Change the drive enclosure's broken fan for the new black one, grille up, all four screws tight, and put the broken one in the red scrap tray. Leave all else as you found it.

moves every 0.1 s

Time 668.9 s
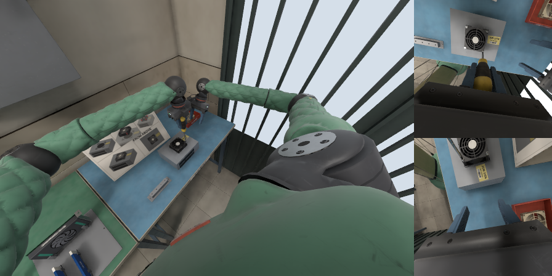C551 R484655412474590465419499558066e612600378 L469632380499600501567500575029e374590298 E462550

L500501498500538500500
L499501498500538500500
L499501498500538500500
L499501498500538500500
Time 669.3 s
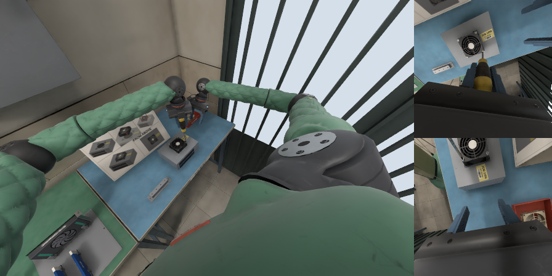C551 R484655412474590465419499558066e612599378 L469632380501600501596499528029e372586298 E462550

L501501498500538501500
L501501497500538501500
L501501497500538501500
L499501497500538500500
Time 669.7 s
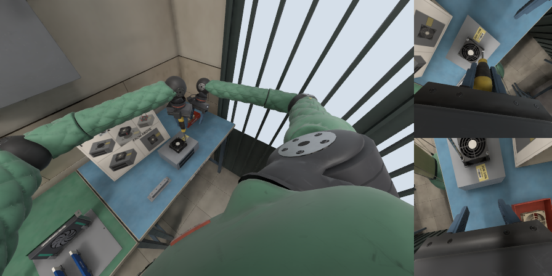C551 R484655412474590465419499558066e612600378 L470632380501600501596500473029e372583299 E462550

L499502497500538500500
L499501497500537500500
L500501498499538501500
L500501498499538501500
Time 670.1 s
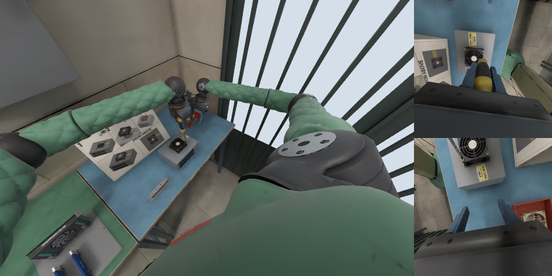C551 R484655412474590465419499558066e612600378 L470632379502600501567499426029e371580300 E462550

L500502497500537501500
L498502497500538500500
L498501498499538500500
L499501498499538501500
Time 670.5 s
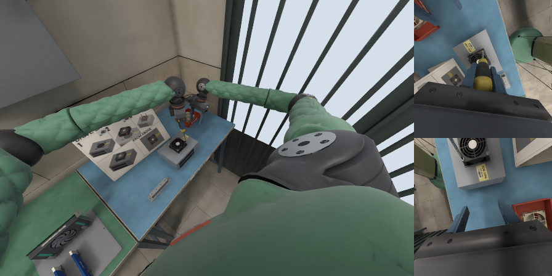C551 R484655412474590465419499558066e612600378 L470632379503600500518499402029e370577300 E462550

L499501497500538501500
L499501497500538501500
L499502497500538501500
L499502498500539501500
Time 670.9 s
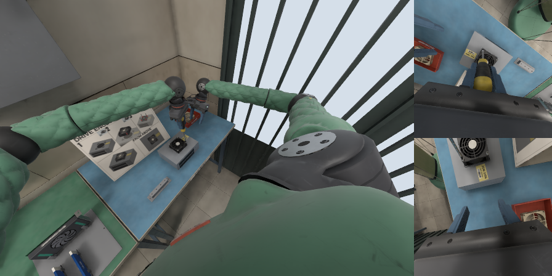C551 R484655412474590465419499558066e612599378 L470633379502600499463500407029e370574300 E462550

L499501498500538501500
L499501498500538501500
L499501498500537501500
L499501498500538501500
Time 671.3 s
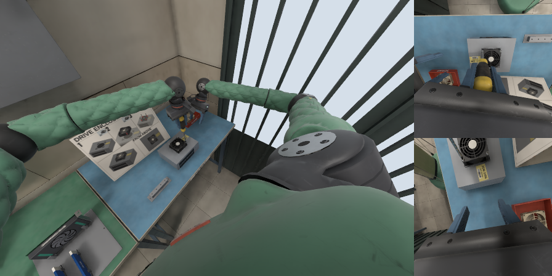C551 R484655412474590465419499558066e612600378 L469633379502600499420500440029e369572300 E462550

L499502498500538501500
L499501498500537501500
L499501498500538501500
L499501499500538501500
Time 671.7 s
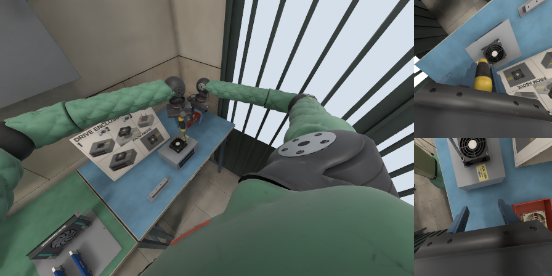C551 R484655412474590465419499558066e612599378 L469633379501600499400501491029e369570300 E462550

L499502499500534501500
L499502499500527501500
L499501499500517501500
hold
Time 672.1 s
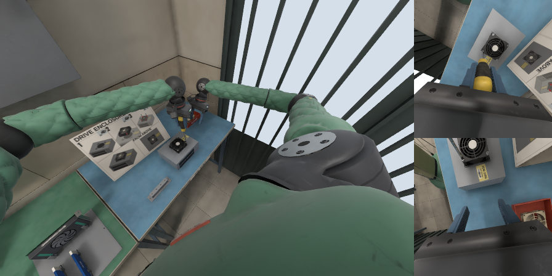C551 R484655412474590465419499558066e612600378 L469633379500600498405501531029e370569301 E462550

hold
L500497498
L500495498
L499493498
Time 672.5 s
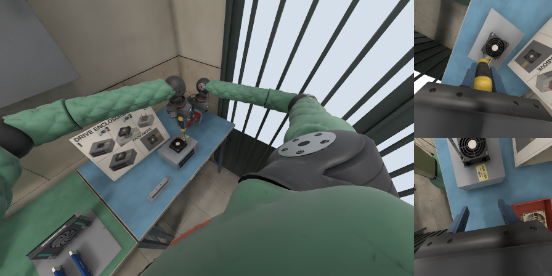C551 R484655412474590465419499558066e612599378 L469632379500600498405500532029e370568301 E462550

L498493497501499500500
L500495498500490500500
L500497498500477500500
L501498498500464500500
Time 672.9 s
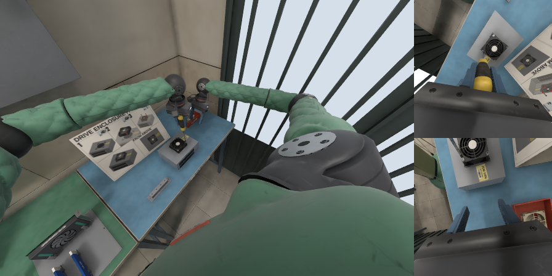C551 R484654412474590465419499558066e612599378 L469631379499600498401500516029e370568301 E462550

L500499498500453500500
L500499498500449500500e505509502
L500498498500448501500
L501498498500447501500
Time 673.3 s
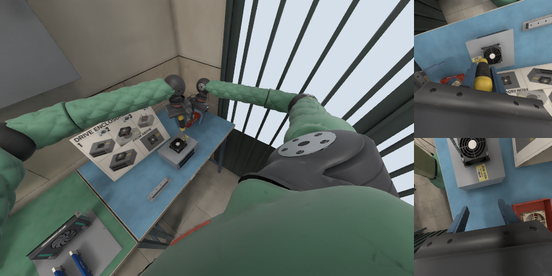C551 R484655412474590465419499558066e612599378 L469631378500600498415499447029e370572300 E462550

L501499498500446500500
L500499498500448500500e505512502
L499498498500447500500
L500498499500447500500
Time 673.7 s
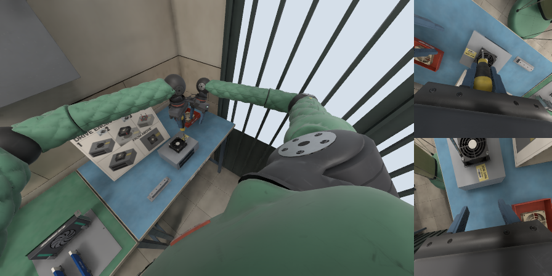C551 R484654412474590465419499558066e612599378 L469630378502600499479499402029e370576300 E462550

L500498499500447500500
L502499498500447501500e508512502
L501498498500448501500
L500499498500447500500
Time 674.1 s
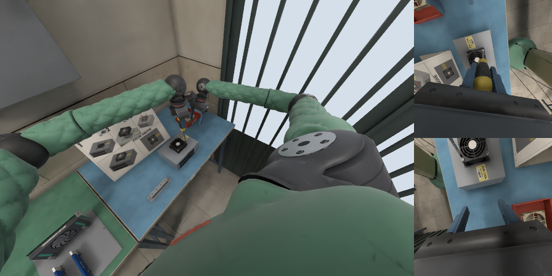C551 R484655412474590465419499558066e612599378 L470631379501600500554499416029e372582299 E462550

L500500498500447500500e506516501
L499498500500447500500
L499498499500448500500
L499498499500446500500
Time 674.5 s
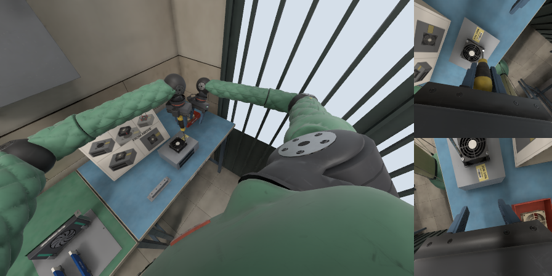C551 R484654412474590465419499558066e612599378 L470630379501600501597499478029e373587298 E462550

L500498499500446500500e509515501
L501499498500447501500
L501498499500448501500
L499499499500448500500
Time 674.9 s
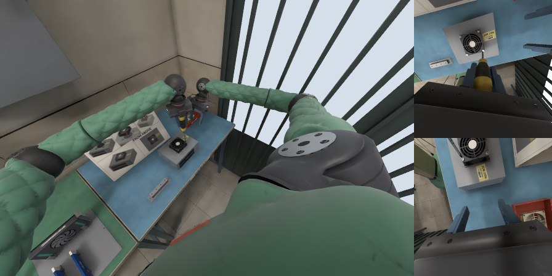C551 R484654412474590465419499558066e612599378 L469631380499600501585500553029e375594298 E462550

L499498499500448500500e508515499
L499499498500458500500e502497502
L499498497501470500500e499489504
L499497497501484500500
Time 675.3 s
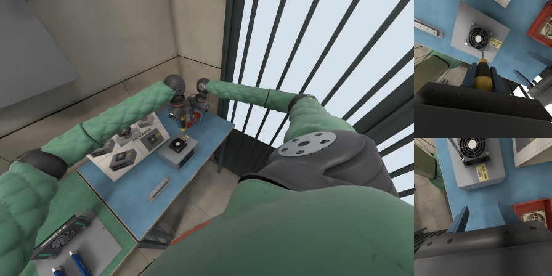C551 R484655412474590465419499558066e612599378 L469631380499600501537500593029e375595297 E462550

L500498498500494500500
hold
hold
hold
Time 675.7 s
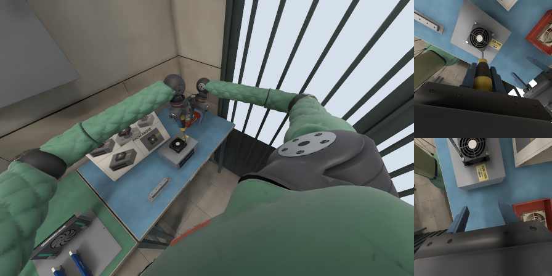C551 R484654412474590465419499558066e612599378 L469631380499600500532500595029e375595297 E462550

L501500498
L501502498
L501504499
L500504499
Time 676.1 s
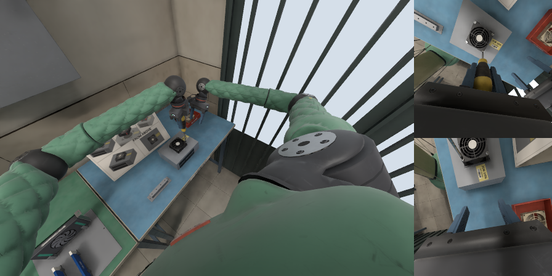C551 R484654412474590465419499558066e612599378 L469632380499600500532500595029e375596297 E462550

L500503498
L500503498
L500502498
L500502498500502500500
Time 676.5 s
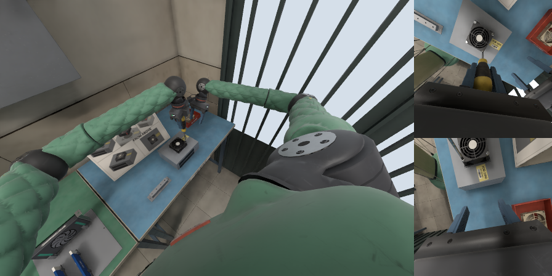C550 R484654412474590465419499558066e612600379 L469632380499600501532500595029e375597297 E462550

L500501498500510500500
L500501498500520500500
L500501498500529500500
L500501498500535500500
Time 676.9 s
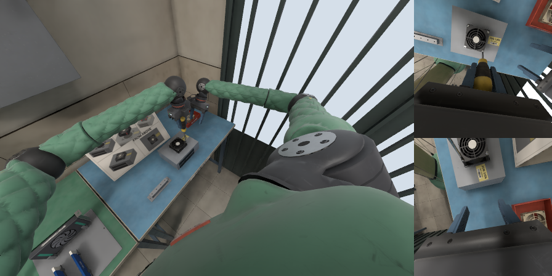C551 R484654412474590465419499558066e612600378 L469632380499600501561500579029e375594298 E462550

L500501498500537500500
L500501498500538500500
L500501498500538500500
L500501498500539500500
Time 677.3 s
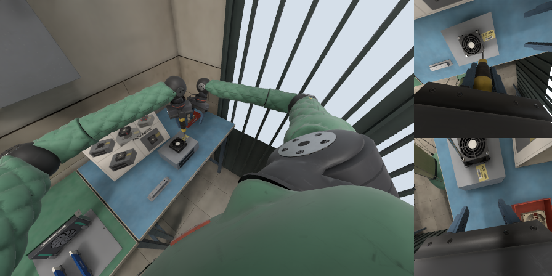C551 R484654412474590465419499558066e612599378 L470632380500600501594499535029e373590298 E462550

L500502498500538500500
L500501497500538500500
L500501497500537500500
L500501497500538500500
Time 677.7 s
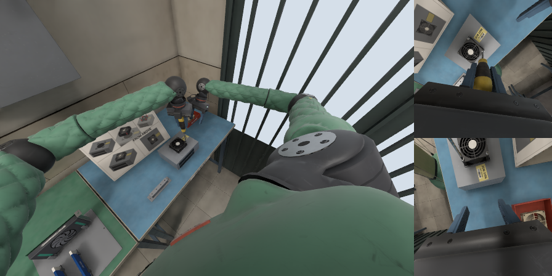C551 R484654412474590465419499558066e612599378 L470632380501600502598499481029e372586299 E462550

L500502498499538500500
L500501498499539500500
L500501497500538500500
L500502497500538500500
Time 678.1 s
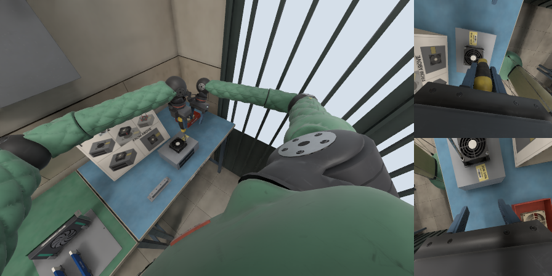C551 R484654412474590465419499558066e612599378 L470632379501600501572500431029e372582299 E462550

L499502497500538500500
L499501498499538500500
L499501498499538500500
L499501497500538500500
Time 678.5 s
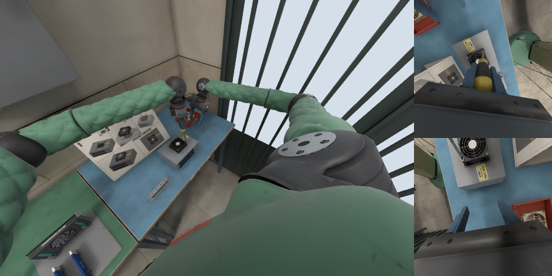C551 R484654412474590465419499558066e612599378 L470632379502600500525499403029e371579300 E462550

L499502497500539500500
L499502497500538500500
L500501497500538501500
L500501497500538501500
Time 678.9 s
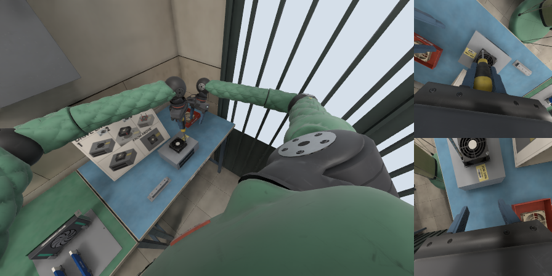C551 R484654412474590465419499558066e612599378 L470633379502600500471500404029e370576300 E462550

L498501499499538500500
L498501499499539500500
L498502498500539500500
L500502497501538501500
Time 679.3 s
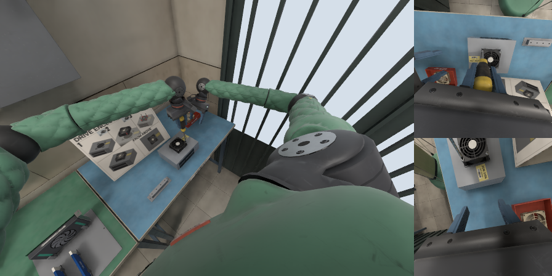C551 R484654412474590465419499558066e612599378 L469633379502600498424500435029e370574300 E462550

L500501497501537501500
L500501498500538501500
L498501498500538500500
L498502499500538500500
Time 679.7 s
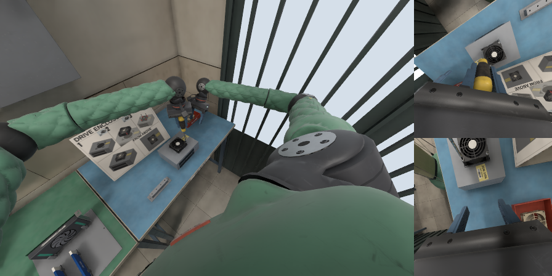C551 R484654412474590465419499558066e612599378 L469633379501600498401500485029e370572300 E462550

L498502499500537500500
L500501499500534501500
L500501498501529501500
L499501499500518500500
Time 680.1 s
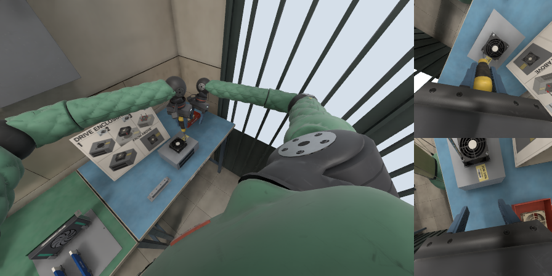C551 R484654412474590465419499558066e612599378 L469633379499600499405500530029e370570301 E462550

L499501499500507500500
hold
hold
L500497498
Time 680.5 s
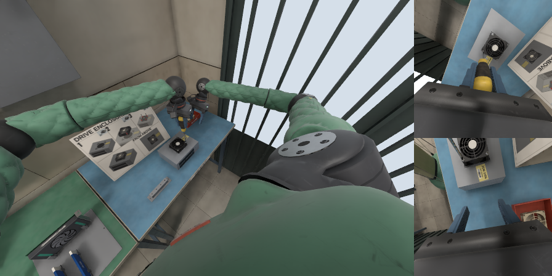C551 R484654412474590465419499558066e612599378 L469633379499600498405500532029e370570301 E462550

L499495498
L499493498
L499493498500498500500
L500495498500489500500
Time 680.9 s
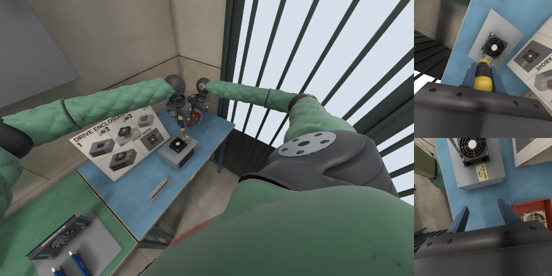C551 R484654412474590465419499558066e612599378 L469631379499600498404500530029e370569301 E462550

L500497498500477500500
L500499498500464500500
L499499498500454500500
L501498499500448501500e505509502
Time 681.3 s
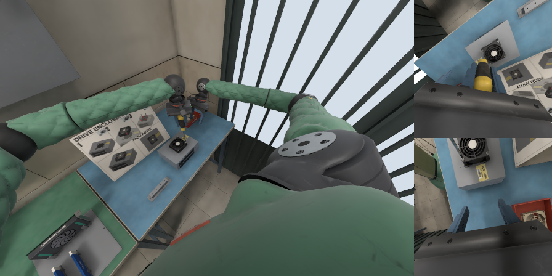C551 R484654412474590465419499558066e612599378 L469631379500600498404500472029e370572300 E462550

L501498498500447501500
L500499497500448500500
L500499497500448500500
L501498498500447501500e506511502
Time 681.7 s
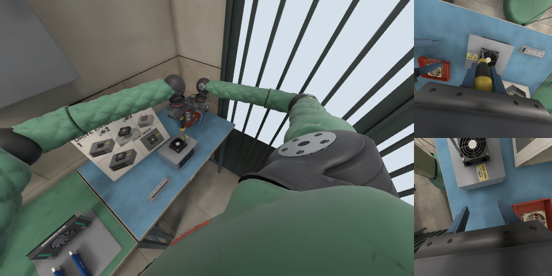C551 R484654412474590465419499558066e612599378 L469631378501600498451499413029e370576300 E462550

L502498499500447501500
L500498499500448500500
L500498499500447500500
L499498499500447500500e506512501
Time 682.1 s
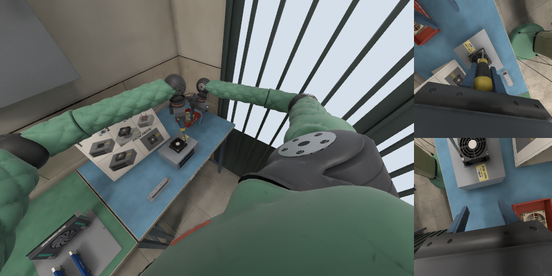C551 R484655412474590465419499558066e612599378 L470631379502600499528499404029e371581299 E462550

L500499498500448500500
L501498499500448501500
L502499499500447501500
L500499499500448500500e507515501
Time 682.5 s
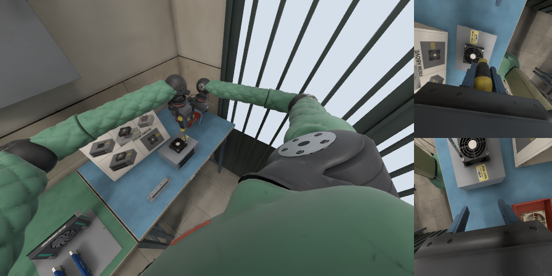C551 R484655412474590465419499558066e612599378 L470631379501600500587499451029e373587299 E462550

L499498499500447500500
L498498499500447500500
L499499498500446500500
L500498498500447500500
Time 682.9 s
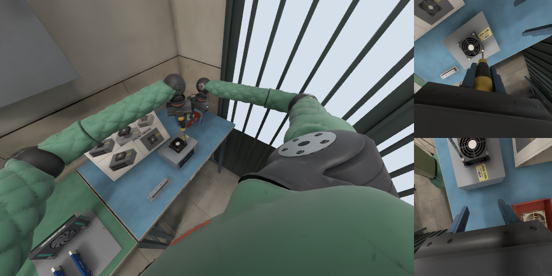C551 R484654412474590465419499558066e612599378 L469631380501600501596499528029e375593298 E462550

L501498498500448501500e511516501
L501499498500448501500
L501499498501449501500e510515500
L499499499500459500500e503499502
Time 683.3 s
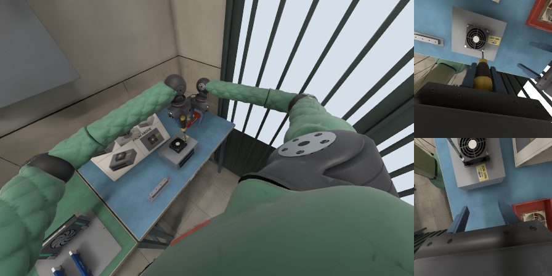C551 R484654412474590465419499558066e612599378 L470631380499600501551500586029e378601297 E462550

L499498499500471500500e496482505
L499497499500484500500e496483505
L500498498
L500498498500499500500
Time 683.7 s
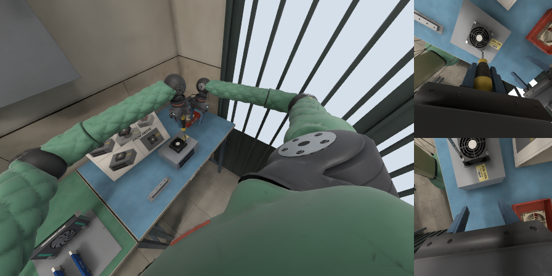C551 R484654412474590465419499558066e612599378 L469631380499600500532500595029e375595297 E462550

hold
hold
L500499498
L500500498
L501502498
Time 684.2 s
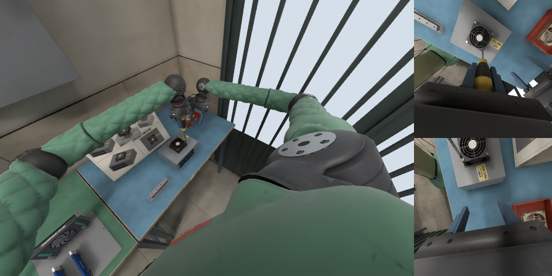C551 R484654412474590465419499558066e612599378 L469631380499600500532500595029e375595297 E462550

L501503498
L500504498
L500503498
L500502499
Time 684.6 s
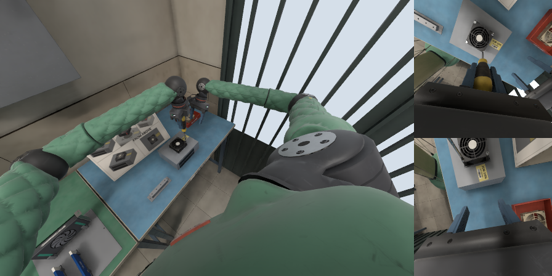C551 R484654412474590465419499558066e612599378 L469633380498600500532500595029e376596297 E462550

hold
L500502498500502499500
L500501499500510499500
L500501499500520499500
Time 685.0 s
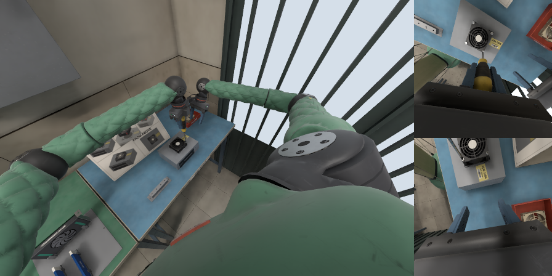C551 R484654412474590465419499558066e612599378 L469633380499600500541501591029e376596298 E462550

L502501497501529500500
L502501497501535500500
L500501498500538499500
L500501498500538499500
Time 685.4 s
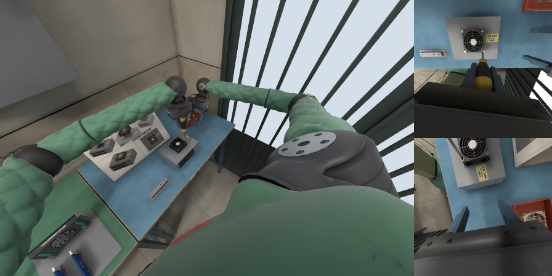C551 R484654412474590465419499558066e612599378 L470633380499600501581500559029e374592298 E462550

L500501498500538499500
L500501498500538499500
L500501497500538499500
L502501497500538500500
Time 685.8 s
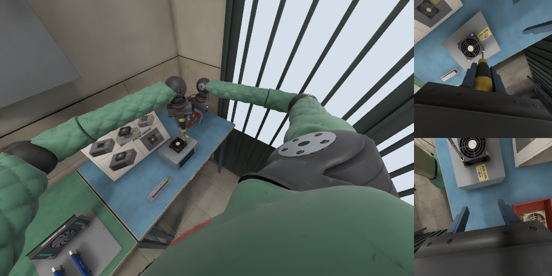C551 R484654412474590465419499558066e612599378 L470633380500600502600500507029e373588299 E462550

L501501497500538500500
L500502498499538499500
L500501498499539499500
L500501498499538499500
